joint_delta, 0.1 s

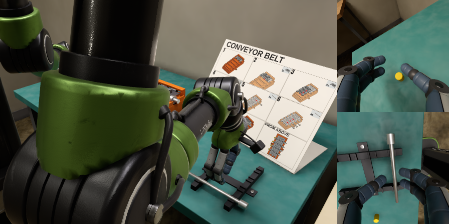R joints -15 -30 115 -12 -50 -160, 315 -174 917, -6 0 -100, -100 1 6, 22, tips 0 -20 146, 12 19 146, -12 19 147. L joints 50 0 77 23 -36 61, 393 655 908, 10 81 -57, 82 -40 -42, 27, tips 0 23 145, 12 -21 146, -12 -21 146. Torso joints 812. Base. Camera -155 -415 1379, 65 57 -50, 66 -75 0

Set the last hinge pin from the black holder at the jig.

R502501489499510501499t500500500i500500500m500501500 L500500500500500500499t500499500i500500500m500500500 B500500500
